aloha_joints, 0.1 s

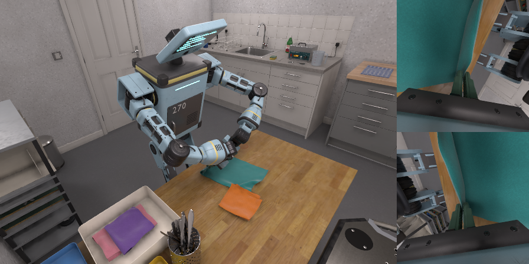R joints 74 8 -101 81 97 -87 -26, 267 -8 798, -58 -10 -81, 80 14 -59, 5. L joints 82 34 -113 103 103 -68 -18, 237 141 798, -60 -10 -79, -78 -14 61, 5. Torso joints 494. Base. Camera 917 -710 1651, -61 58 -54, 71 70 -4
[1.432, 0.599, -1.980, 1.803, 1.792, -1.191, -0.315, 0.04, 1.295, 0.133, -1.757, 1.410, 1.686, -1.519, -0.450, 0.05, 0.494, 0.000, 0.000, 0.000]

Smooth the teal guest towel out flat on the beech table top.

[1.414, 0.586, -1.966, 1.734, 1.833, -1.215, -0.380, 0.05, 1.289, 0.108, -1.758, 1.328, 1.711, -1.534, -0.508, 0.05, 0.494, 0.000, 0.000, 0.000]
